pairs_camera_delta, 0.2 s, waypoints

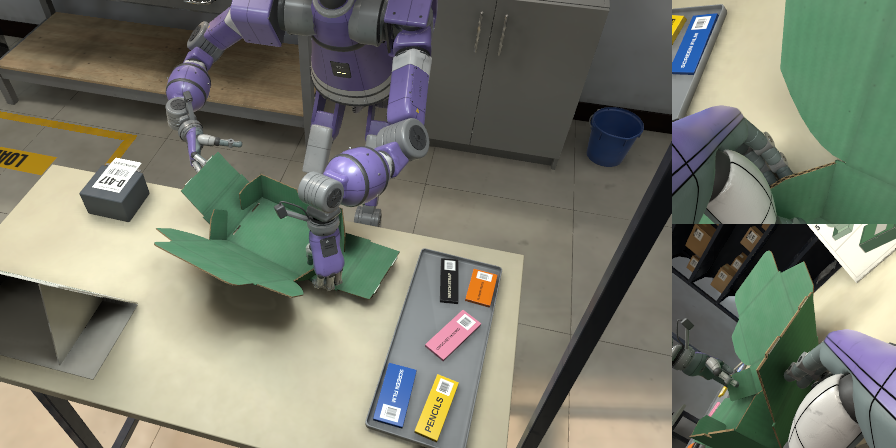R -275 -163 1534, 93 33 -14, -34 74 -57, 96, tips 15 -12 123, 21 104 125, 4 107 125, -13 107 121. L -47 103 1335, -21 35 91, -36 -90 26, 32, tips 15 -24 124, 21 -70 125, 4 -72 125, -13 -72 121. Base. Camera 1916, -2 -67 -74

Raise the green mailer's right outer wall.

R: position x=+0 y=+0 z=+0 rotation rx=-0.1 ry=+0.1 rz=-0.1 thumb thumb_x=+0 thumb_y=+0 thumb_z=+0 index index_x=+0 index_y=+2 index_z=+0 middle middle_x=+0 middle_y=-1 middle_z=+0 ring ring_x=+0 ring_y=+0 ring_z=+0 | L: position x=+0 y=+0 z=+0 grip=-8 thumb thumb_x=+0 thumb_y=-4 thumb_z=+0 index index_x=+0 index_y=+4 index_z=+0 middle middle_x=+0 middle_y=+5 middle_z=+0 ring ring_x=+0 ring_y=+5 ring_z=+0
